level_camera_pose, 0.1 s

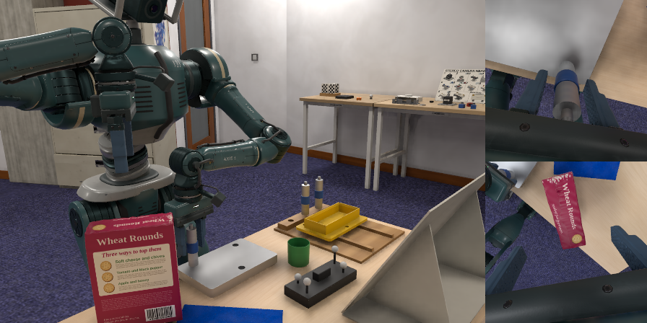R -218 177 710, 0 100 0, 18 0 -98, 110. L -134 443 881, 0 100 0, -68 0 -73, 48. Base. Camera 1249, -1 26 97, 100 3 0
R445544427500600500518500402110 L467611470500600500432500427048 B500500500

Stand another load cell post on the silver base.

L467607470500600500432500426048
